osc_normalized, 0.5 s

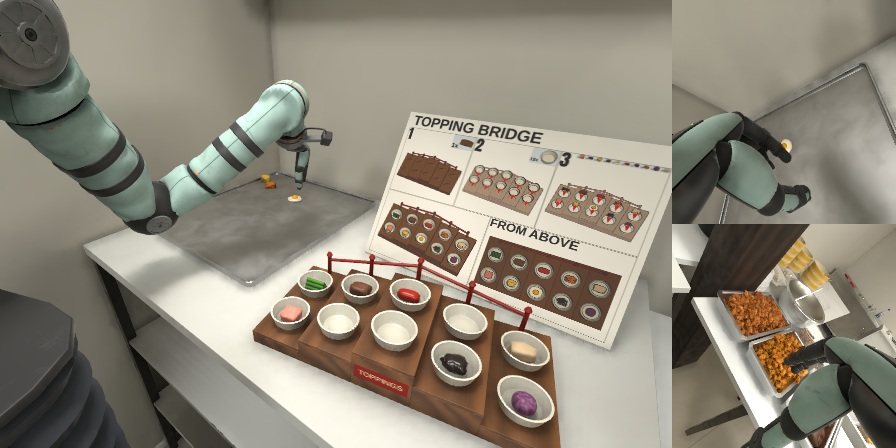R 390 -210 284, 0 0 -100, 100 0 0, 81, tips 13 -10 103, 18 89 104, 3 89 105. L 170 646 113, -3 -1 -100, 21 -98 1, 17, tips 12 -19 104, 13 -60 105, 5 -36 62. Base. Camera 448 -19 394, -25 84 -48, 96 29 1

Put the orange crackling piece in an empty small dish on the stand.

[0.000, 0.002, -0.001, 0.000, 0.000, 0.000, -1.00, 0.000, 0.000, 0.000, 0.000, 0.000, 0.000, 0.000, 0.000, 0.000, -0.377, 0.492, -0.028, 0.003, -0.024, 0.109, 0.58, 0.000, 0.000, 0.000, 0.000, 0.000, 0.000, 0.000, 0.000, 0.000, 0.000, 0.000, 0.000]
